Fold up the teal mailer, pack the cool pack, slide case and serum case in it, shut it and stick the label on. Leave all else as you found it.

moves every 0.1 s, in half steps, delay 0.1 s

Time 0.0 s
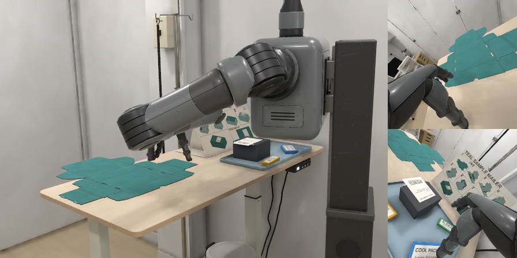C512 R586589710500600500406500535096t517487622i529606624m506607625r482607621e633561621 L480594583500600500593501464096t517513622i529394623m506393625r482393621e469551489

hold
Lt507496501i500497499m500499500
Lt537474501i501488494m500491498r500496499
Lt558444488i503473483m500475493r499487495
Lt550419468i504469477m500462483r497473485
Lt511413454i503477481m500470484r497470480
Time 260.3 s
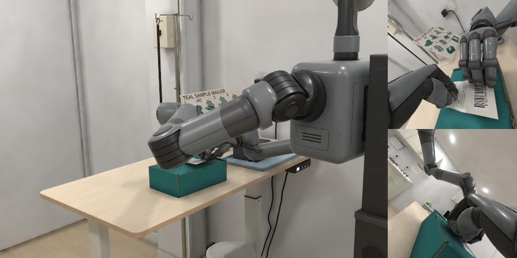C512 R508604611432562461459423450000t516543623i524555624m506555624r487554620e633589628 L489605621502599513480513403000t516457622i524449624m506450624r487448621e484567502

Li498523489m500511495r500504500
Rt501508497i500493497 Lt507470483m500510495
R500496503t501503499i500498499m500499500r500499500 Li498522489
R500488503t500499500i500501500m500501500r500501500
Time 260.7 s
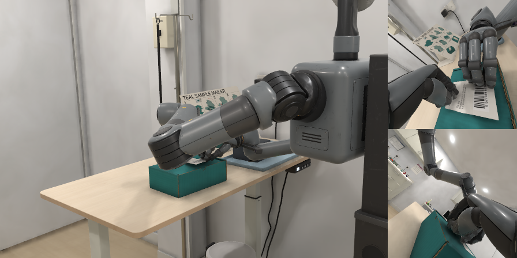C512 R508604611432562460459423450000t516542623i524556624m506555624r487554620e633589629 L489605621502599513480513403000t515455621i524451624m506450623r487451621e484567502

R499486502t500499500i500501500m500502500r500502500
R502486501t501498500i500502500m500503500r500503500
R511490496t501498500i500503500m500503500r500503500
R519496490t502495500i501506500m500506500r499506500
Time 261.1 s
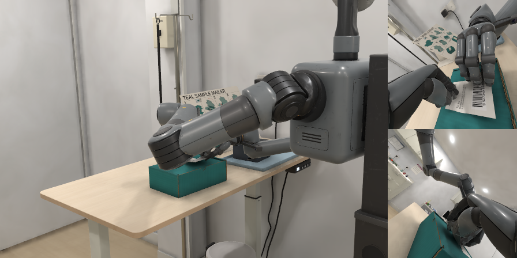C512 R508602611432562461459423450004t514537623i524557624m506557625r487556620e634588629 L489605621502599513480513403000t515455621i524451624m506450623r487452621e484567502

R526498488t503495499r499507501
R530496486t506496499m500504500 Li498520489m500509495r500496500
R533496486t508500499 Li498521489m500510495r500501500
R530498486t508503499 Li498520489m500509495r500497500
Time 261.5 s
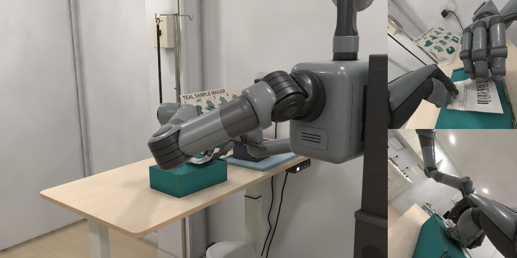C512 R513601609432562461459423450020t512526624i525563624m506563624r486563621e640588629 L490605621502599513480513403000t515455621i524451624m506450623r487450621e484567502

R519500490t508505499
Rt508506499
Rt508507499
hold
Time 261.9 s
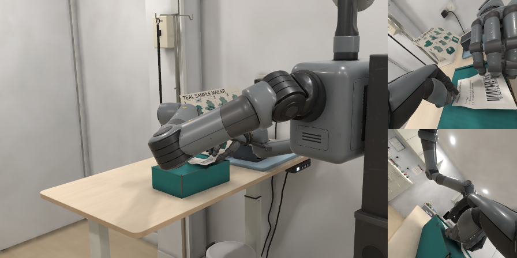C512 R516601608432562461459423450020t516526623i525563624m506563625r486563621e642588629 L490605621503599513480514403000t515454621i524451624m506450624r487449621e484567502

Rt507507499 Lt507471483
R510500495t506507499
R516500490
R519498487t504505499
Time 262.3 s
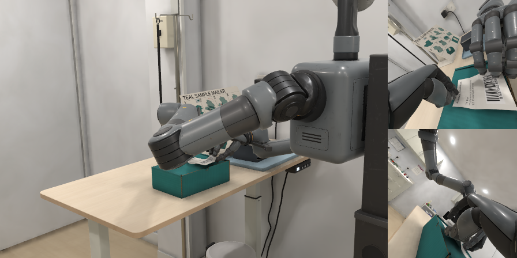C512 R517601607432562460459423450015t520531623i525563624m506563625r486563621e644588628 L490605621503599513480514403000t515454621i524451624m506450624r487449621e484567502

R512500495t497499500
R504502498t495497501
hold
hold
